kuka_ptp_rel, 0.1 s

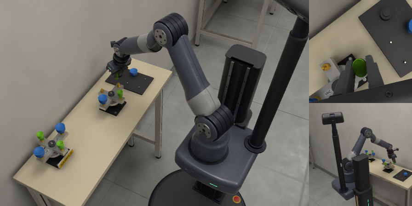R joints 102 44 80 0 35 1, -56 -560 996, -7 -35 -93, -98 21 0, 21. Torso joints 583. Base. Camera 801 223 2062, -56 -37 -74, -55 84 0

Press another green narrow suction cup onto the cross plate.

PTP_REL {A1 -2.08, A2 0.03, A3 -0.87, A4 0.00, A5 0.82, A6 0.18}
GRIP(17.6)
